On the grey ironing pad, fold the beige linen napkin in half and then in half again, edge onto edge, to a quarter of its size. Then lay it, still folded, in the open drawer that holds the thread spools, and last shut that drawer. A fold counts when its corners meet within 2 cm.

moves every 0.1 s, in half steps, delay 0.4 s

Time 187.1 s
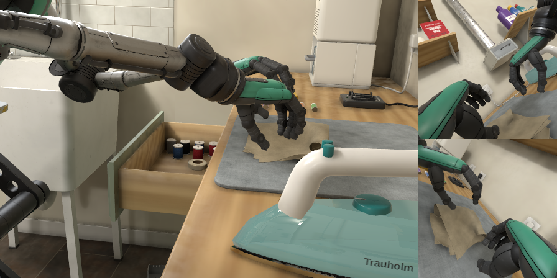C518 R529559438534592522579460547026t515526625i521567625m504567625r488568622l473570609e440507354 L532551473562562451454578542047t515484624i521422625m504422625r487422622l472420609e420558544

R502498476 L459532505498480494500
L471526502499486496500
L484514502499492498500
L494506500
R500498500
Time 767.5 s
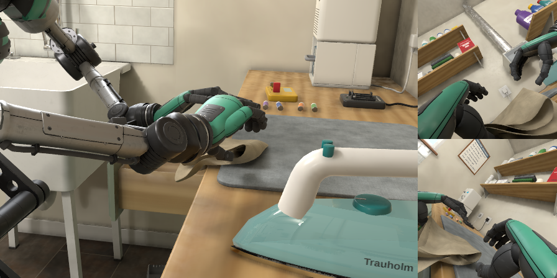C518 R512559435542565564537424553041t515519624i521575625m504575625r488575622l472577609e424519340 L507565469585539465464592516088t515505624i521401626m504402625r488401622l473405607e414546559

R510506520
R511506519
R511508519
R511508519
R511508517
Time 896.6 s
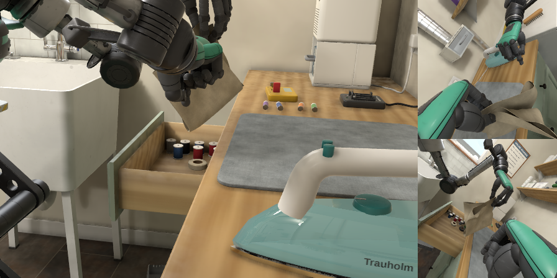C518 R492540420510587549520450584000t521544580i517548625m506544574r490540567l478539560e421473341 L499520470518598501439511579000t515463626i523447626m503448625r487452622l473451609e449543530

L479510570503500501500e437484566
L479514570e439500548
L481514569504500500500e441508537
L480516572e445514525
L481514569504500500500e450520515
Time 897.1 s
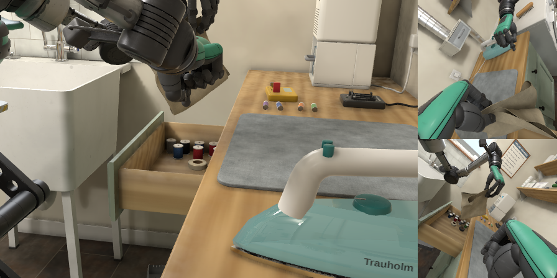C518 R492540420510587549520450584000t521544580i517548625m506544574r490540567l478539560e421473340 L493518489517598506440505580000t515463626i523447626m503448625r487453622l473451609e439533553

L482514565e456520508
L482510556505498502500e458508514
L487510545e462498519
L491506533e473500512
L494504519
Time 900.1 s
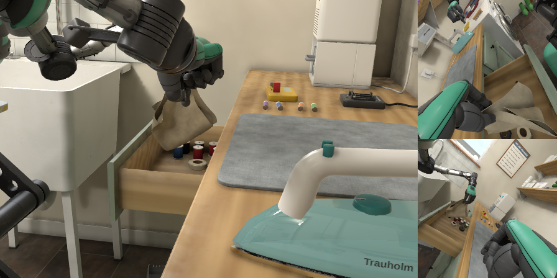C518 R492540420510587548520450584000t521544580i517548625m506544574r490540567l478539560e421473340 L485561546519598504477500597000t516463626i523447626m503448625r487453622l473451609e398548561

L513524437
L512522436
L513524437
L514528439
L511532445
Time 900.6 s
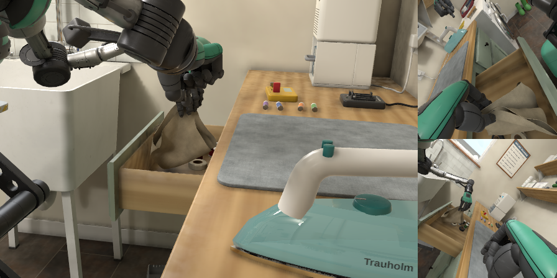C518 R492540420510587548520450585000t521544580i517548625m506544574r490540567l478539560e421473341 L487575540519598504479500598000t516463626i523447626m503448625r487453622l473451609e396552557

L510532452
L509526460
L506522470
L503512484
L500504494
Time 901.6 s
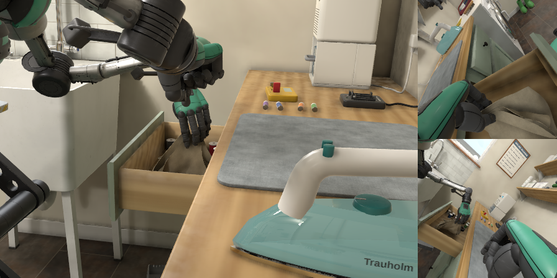C518 R492540420510587548520450584000t521544580i517548625m506544574r490540567l478539560e421473341 L492587518519598504479500598000t516463626i523447626m503448625r487453622l473451609e399557552

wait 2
L498486511500496500500
L495470526500490500500
L494460534500484500500
L493458537500482500500
L493458539500482500500
L494458541500482500500
L493462543500480500500
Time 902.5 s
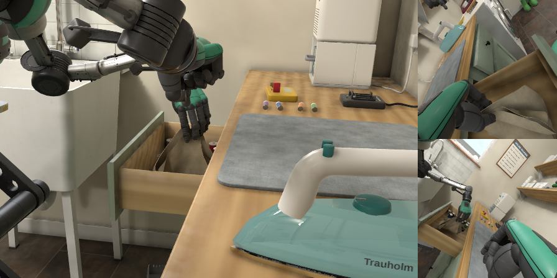C518 R492540420510587549520450584000t521544580i517548625m506544574r490540567l478539560e421473340 L491583521519598505474500597000t516463626i523447626m503448625r487453622l473451609e398556552

L492468548500478500500
L494474552500476500500
L496478553501474502500
L496482551501476502500
L497484548500478500500
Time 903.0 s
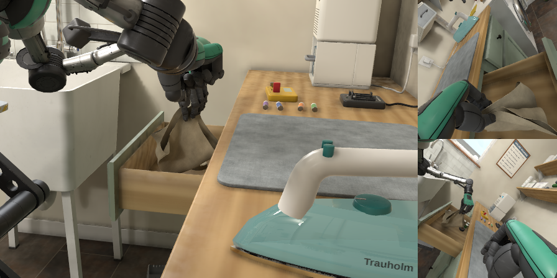C518 R492540420510587549520450584000t521544580i517548625m506544574r490540567l478539560e421473340 L489574530519598507460501592000t516463626i523447626m503448625r487453622l473451609e395554555

L496488540500480500500
L499492530500486500500
L498494518500492500500
hold
hold
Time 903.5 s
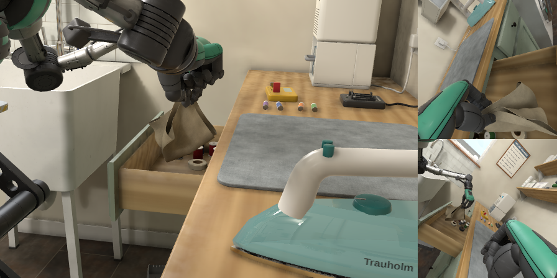C518 R492540420510587549520450584000t521544580i517548625m506544574r490540567l478539560e421473340 L488568544517598511440501580000t516463626i523447626m503448625r487453622l473451609e391554555

hold
hold
hold
hold
hold
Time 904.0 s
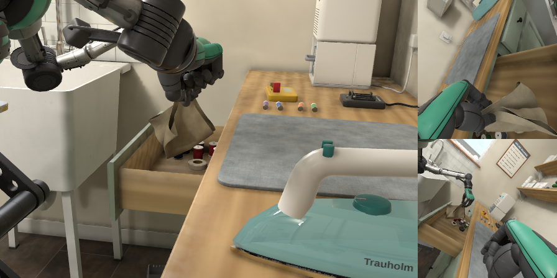C518 R492540420510587549520450584000t521544580i517548625m506544574r490540567l478539560e421473340 L487567548516598511436502577000t516463626i523447626m503448625r487453622l473451609e390554555

hold
hold
L500500500
hold
hold
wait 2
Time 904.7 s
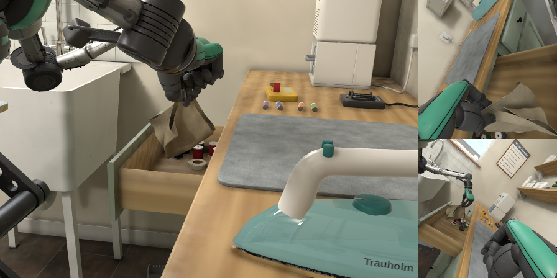C518 R492540420510587548520450584000t521544580i517548625m506544574r490540567l478539560e421473341 L487567547516598511436502577000t516463626i523447626m503448625r487453622l473451609e390554555

L499510498500514500500
L499522496500530500500
L498528494500538500500
L498528490502536499500
L502526478502526499500
L504522466500516500500
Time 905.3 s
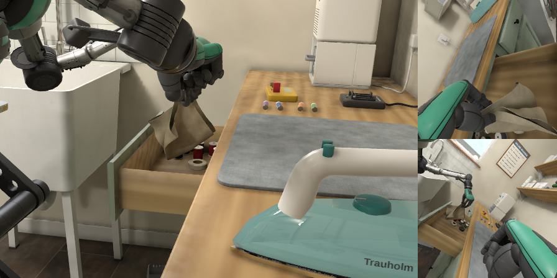C518 R492540420510587549520450584000t521544580i517548625m506544574r490540567l478539560e421473341 L487568547517598510441501581000t516463626i523447626m503448625r487453622l473451609e391554555

L506518459498508501500
L505518457500506500500
L508518459500506500500
L506520459500506500500
L506522459500506500500
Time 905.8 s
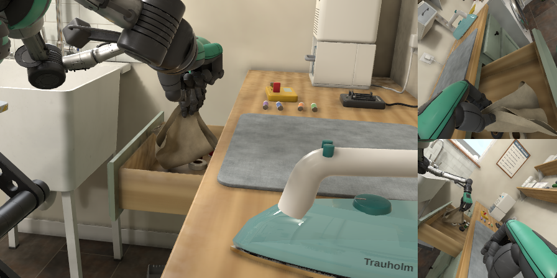C518 R492540420510587548520450584000t521544580i517548625m506544574r490540567l478539560e421473341 L488575542519598507462501592000t516463626i523447626m503448625r487453622l473451609e393553556

L506524459
L507524461500504500500e506514483
L506524464e506514483
L506526466499504498500
L506528464
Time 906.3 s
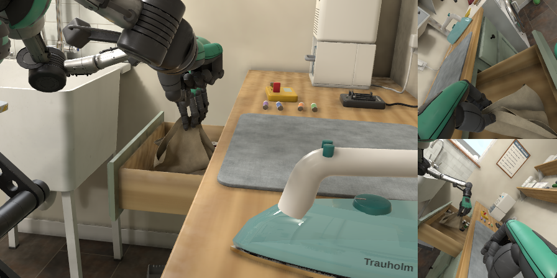C518 R492540420510587548520450585000t521544580i517548625m506544574r490540567l478539560e421473341 L490580532519598507466500594000t516463626i523447626m503448625r487453622l473451609e395554555

L506530466
L505530468
L504526471
L503522475
hold
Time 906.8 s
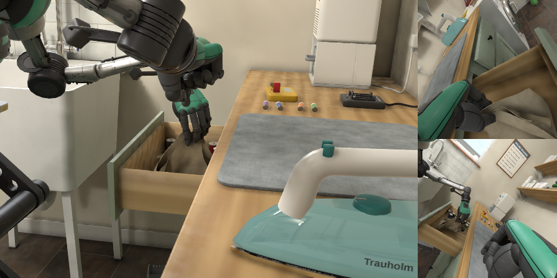C518 R492540420510587548520450584000t521544580i517548625m506544574r490540567l478539560e421473341 L492587523519598506469500595000t516463626i523447626m503448625r487453622l473451609e396557551

hold
L500498500
hold
L500500500
hold
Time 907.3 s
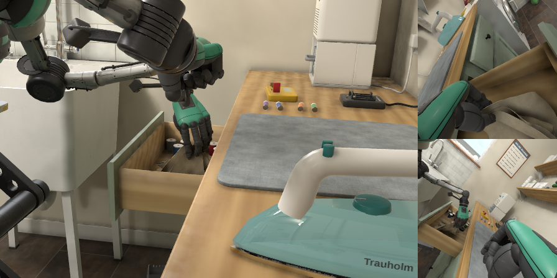C518 R492540420510587548520450584000t521544580i517548625m506544574r490540567l478539560e421473341 L493593516519598506469500595000t516463626i523447626m503448625r487453622l473451609e397559548

L500502496501494502500
L503508484503484501500
L503512475503478503500
L504514471503474503500
L507514472505474502500
L507516472503474503500
L505516474504476505500
L504518477502476506500
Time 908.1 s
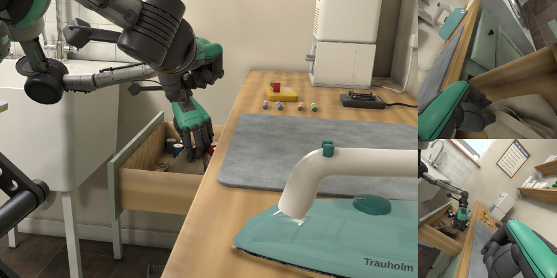C518 R492540420510587548520450584000t521544580i517548625m506544574r490540567l478539560e421473341 L493595514517598509460499592000t516463626i523447626m503448625r487453622l473451609e396561546

L505520479502478506500
L505518479502482506500
L503512486501486504500
L499506492501494502500
hold
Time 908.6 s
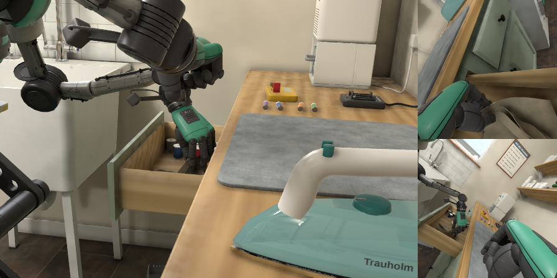C518 R492540420510587548520450584000t521544580i517548625m506544574r490540567l478539560e421473341 L495600507511598516441494580000t516463626i523447626m503448625r487453622l473451609e397564541

hold
hold
L503508501501514502500
L503518503500528504500
L504524505500536506500
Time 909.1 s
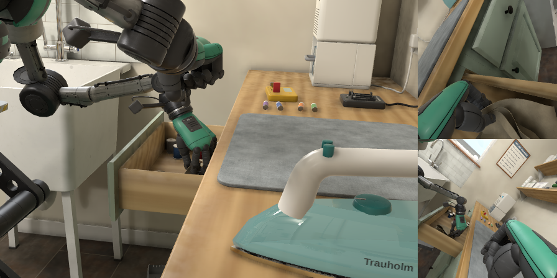C518 R492540420510587548520450584000t521544580i517548625m506544574r490540567l478539560e421473341 L495602504506598517433491574000t515463626i523447626m503448625r487453622l473451609e398566537

L504524505500536506500
L503522503502534506500
L501520504502532506500e527494503
L501514502499520503500
hold
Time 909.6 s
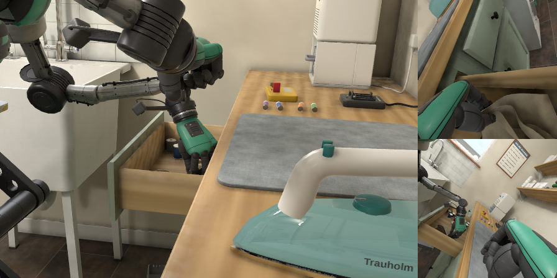C518 R492540420510587548520450584000t521544580i517548625m506544574r490540567l478539560e421473341 L496606505506598517446489584000t516463626i523447626m503448625r487453622l473451609e401564540

L500502500500500500500
hold
hold
L500498500498500488500
L502496499493498475500
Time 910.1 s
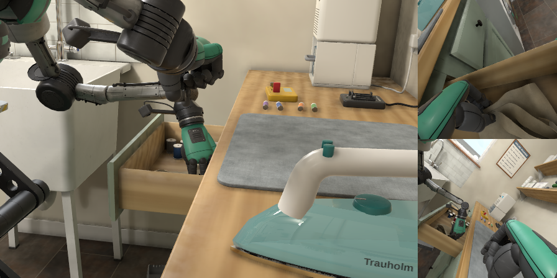C518 R492540420510587549520450584000t521544580i517548625m506544574r490540567l478539560e421473341 L496609505506599516466487593000t515463626i523447626m503448626r487453622l473451609e407563541

L499494498491498469500
L500492500492498469500
L500496500494498479500
hold
hold
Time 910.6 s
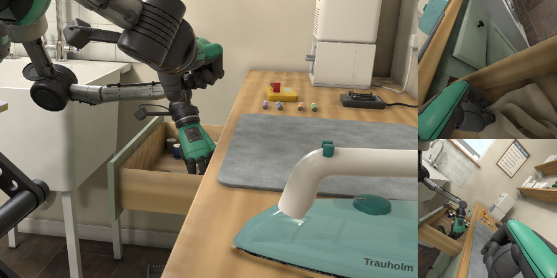C518 R492540420510587549520450584000t521544580i517548625m506544574r490540567l478539560e421473341 L497609505516598513464493593000t515463626i523447626m503447626r487453622l473451609e403563542

hold
hold
L500498500i496514494
L500496500t501483493i497507497m501502498r500496500l498495501
L500496500t500500497i499493499m501491499r500490500l498485501
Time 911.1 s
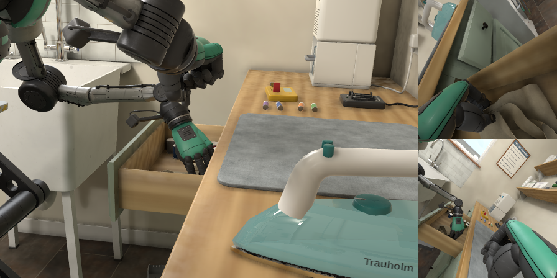C518 R492540420510587549520450584000t521544580i517548625m506544574r490540567l478539560e421473341 L497608505528596510463501593000t516463626i523448626m503448626r487453622l473451609e396564541

L500496500t500513499i501485500m501484500r500482500l499478500
L500496500t500516500i501482500m501485500r500481500l500486499
L500494500t500513501i500489499r501487500l500491499
Lt500505500i500497499l501496499
L500496500t500501500
L500496500
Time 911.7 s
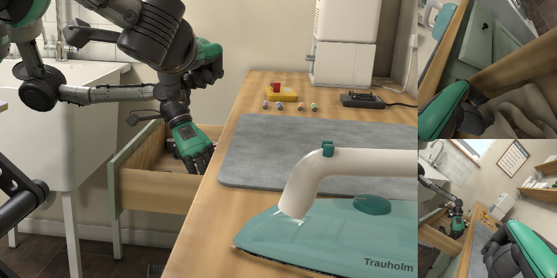C518 R492540420510587549520450584000t521544580i517548625m506544574r490540567l478539560e421473341 L497608505528596510463501593004t515462624i521443626m504443625r487446622l471441611e396564541

L500494500
hold
hold
hold
L498484501
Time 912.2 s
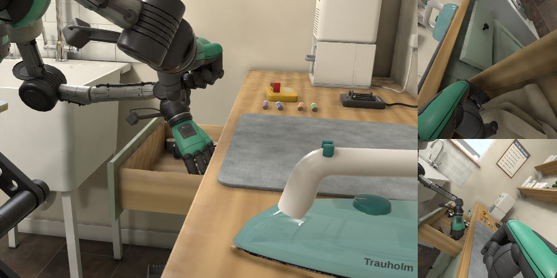C518 R492540420510587549520450584000t521544580i517548625m506544574r490540567l478539560e421473341 L497607505528596510463501593032t515477624i521430625m504430625r488430622l472427609e396564542

L498468501
L496458501
L494456502501502502500
L489454506
L486456509500504504500e502492512
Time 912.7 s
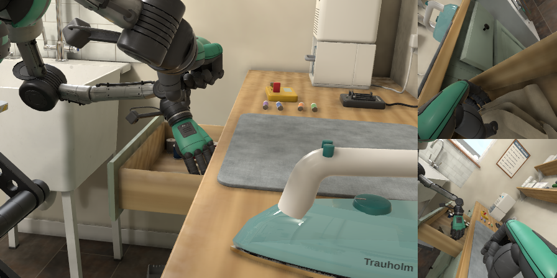C518 R492540420510587548520450584000t521544580i517548625m506544574r490540567l478539560e421473341 L497605505528595510463501593032t515477624i521430625m504430625r488430622l472427609e396563542

L483458511498506507500
L484460515496510508500
L483464523497514510500
L483468528496516512500
L485472527497516514500
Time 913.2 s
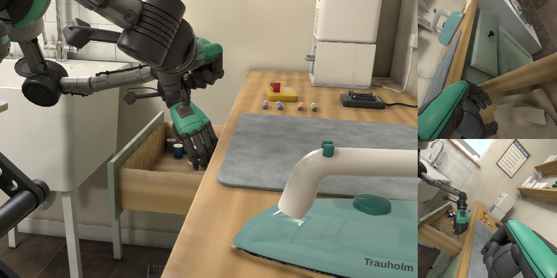C518 R492540420510587549520450584000t521544580i517548625m506544574r490540567l478539560e421473341 L495594506527596510464500593032t515477624i521430625m504430625r488430622l472427609e396561545

L486476525498516511500
L491486516498510507500
hold
hold
hold
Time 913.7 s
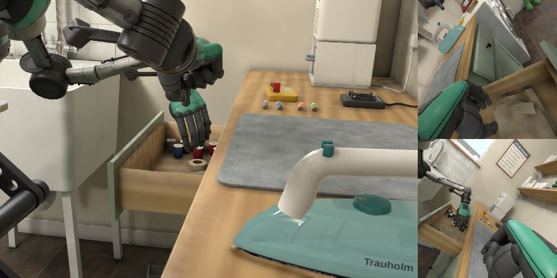C518 R492540420510587549520450584000t521544580i517548625m506544574r490540567l478539560e421473341 L490585511519598505476500597032t515477624i521430625m505430625r488430622l472427609e399557551

Lt504498500i500496501m499499500
Lt528484498i501476500m499487503r499495501
Lt548465485i503453492m499458502r499483502l497490500
Lt545448469i504444480m500441492r497453495l492472494
Lt519441457i504455474m501437475r496439481l490463486
Lt494453463r496450476l492467482
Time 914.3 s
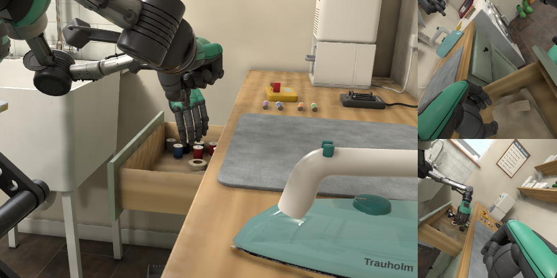C518 R492540420510587549520450584000t521544580i517548625m506544574r490540567l478539560e421473341 L489583513516599503480500598032t516476624i521429626m504430625r488430622l472427609e400556552

Lt486474480i501490490r498475482
Lt491492496i499501501m500497497r499493493l499493493
Lt498507506i494523519m499521514r500507505l500500499
Lt494521512i491556529m499568519r502549520l502522512
Lt483535511i492579520m501597486r506590500l510560506
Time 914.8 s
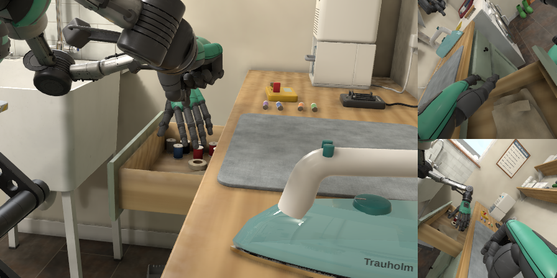C518 R492540420510587549520450584000t521544580i517548625m506544574r490540567l478539560e421473341 L489583513516599503480500598038t571414587i526364604m504358613r484371612l463394600e400556552

Lt471543500i498567505m503577457r507586461l515573477
Lt473535495i502539496m502534458r505547451l512549457
Lt482520493i501515496l508517467
Lt492509498i500503499m500502493r500502492l503502488
Lt497502498i499499500m500501495r500500494l501500495
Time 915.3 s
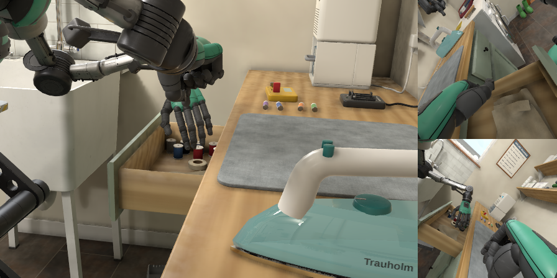C518 R492540420510587549520450584000t521544580i517548625m506544574r490540567l478539560e421473341 L489583513516599503480500598000t550418588i516414628m504422621r485413619l466412605e400556552

L494506502497502503500t498502499m500500496l500499496
L488516509492508507500t498502498i500501500
L480530516487514511500
L474538521484518515500
L472542521482518515500
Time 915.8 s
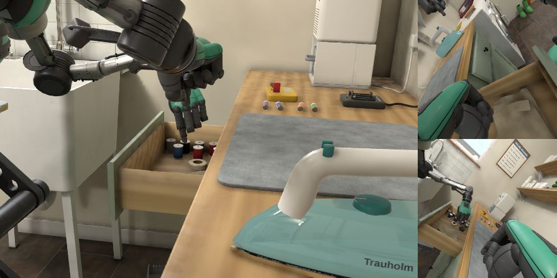C518 R492540420510587549520450584000t521544580i517548625m506544574r490540567l478539560e421473341 L489583513516599503480500598000t523454583i517451625m506457576r490461569l478462563e400556552

L472542521482520515500
L473542519484518515500
L477546513485516512500
L482548504490510508500
L490546497
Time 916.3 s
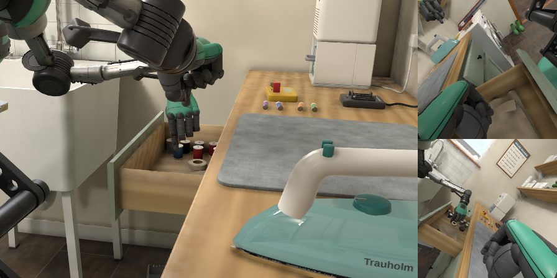C518 R492540420510587548520450584000t521544580i517548625m506544574r490540567l478539560e421473341 L483591516506599490491510599000t521456581i517452625m506456574r490460566l478461560e399556552

L493540494
L495532493
L498520494
L499508498
L500502500
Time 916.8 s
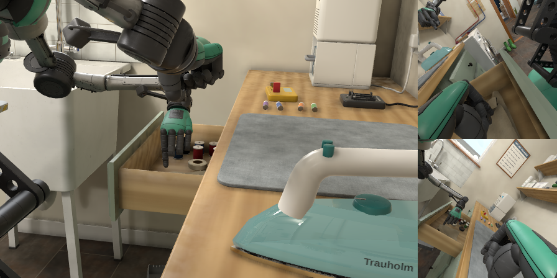C518 R492540420510587548520450584000t521544580i517548625m506544574r490540567l478539560e421473341 L478603519495598480501520598000t521456581i517452625m506456574r490460566l478461560e401557551

hold
hold
L499498492
L497500482
L495500476
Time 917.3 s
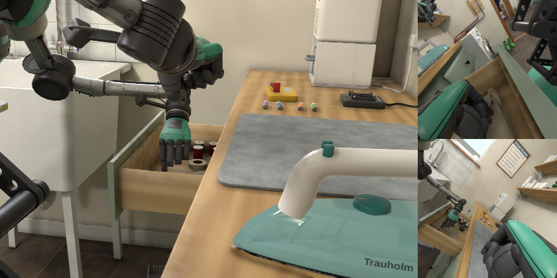C518 R492540420510587548520450584000t521544580i517548625m506544574r490540567l478539560e421473341 L477608518495598480501520598000t521456581i517452625m506456574r490460566l478461560e401558549

L495500476
L497500475
L497502475
L497500475
L497500475
L498502477
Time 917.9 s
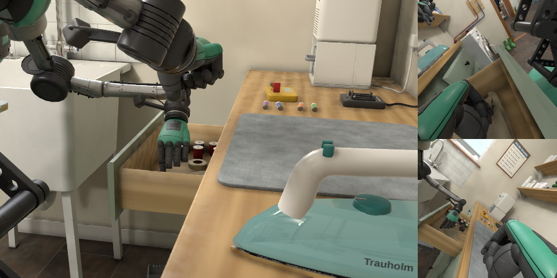C518 R492540420510587549520450584000t521544580i517548625m506544574r490540567l478539560e421473341 L477608513495598480501520598000t521456581i517452625m506456574r490460566l478461560e400559548

L498504477
L498506477
L499506479
L500502487
hold
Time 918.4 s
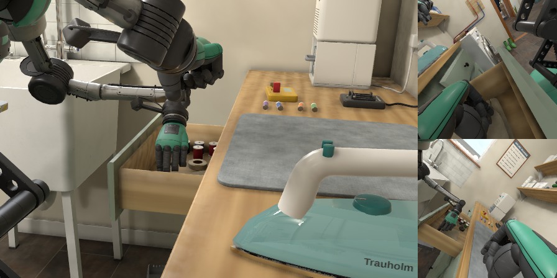C518 R492540420510587548520450584000t521544580i517548625m506544574r490540567l478539560e421473341 L476608507495598480501520598000t521456581i517452625m506456574r490460566l478461560e399560547

hold
hold
L501484504
L504466505
L510454509499496498500
